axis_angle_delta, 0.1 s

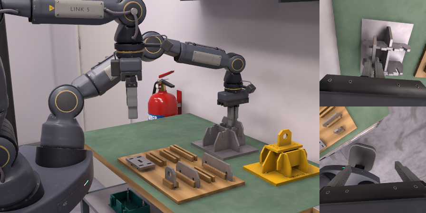R 383 -100 307, 0 0 -100, 34 -94 0, 110. L 569 523 93, 0 0 -100, -71 -70 0, 6. Base. Camera 704 -1080 575, -24 94 -25, 97 24 -2

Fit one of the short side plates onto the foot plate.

right position: 0.0 0.0 0.0
left position: 0.0 0.0 -0.1; gripper: 0.0
